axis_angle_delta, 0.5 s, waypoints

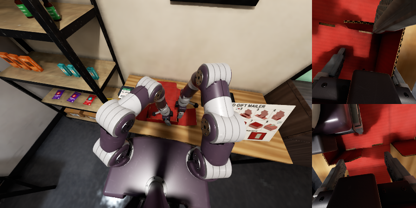R 412 -125 84, 0 0 -100, 100 -1 0, 92. L 366 -59 18, 1 -34 -94, -100 1 -2, 83. Base. Camera 6 9 802, 53 7 -85, 12 -99 0

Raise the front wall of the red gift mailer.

right position: 6.5 -0.4 3.2; rotation: 0.74 -0.65 -0.17 0.3; gripper: 9.3
left position: 0.1 0.0 -0.6; rotation: 0.01 0.97 0.24 1.0; gripper: 8.4
base: 0.0 0.0 0.0
